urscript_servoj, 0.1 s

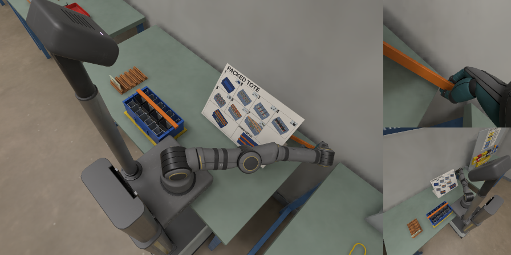R joints 33 89 -43 16 83 56 -56, 632 -326 24, 9 10 -99, 100 -2 9, 0, tips 12 39 102, 18 43 105, 4 41 104. Torso joints 577. Base. Camera -130 -279 1031, 36 38 -85, 73 -68 0
servoj([0.5687, 1.5486, -0.7540, 0.2742, 1.4406, 0.9738, -0.9781])
rq_move(255)
set_thumb([0.012, 0.039, 0.102])
set_index([0.018, 0.043, 0.105])
set_middle([0.004, 0.041, 0.104])
set_torso([0.577])
set_base([0.000, 0.000, 0.0000])

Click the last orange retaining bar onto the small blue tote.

servoj([0.5573, 1.5236, -0.7530, 0.3041, 1.4402, 0.9822, -0.9849])
set_thumb([0.016, 0.054, 0.095])
set_index([0.016, 0.031, 0.099])
set_middle([0.004, 0.038, 0.102])
set_torso([0.575])
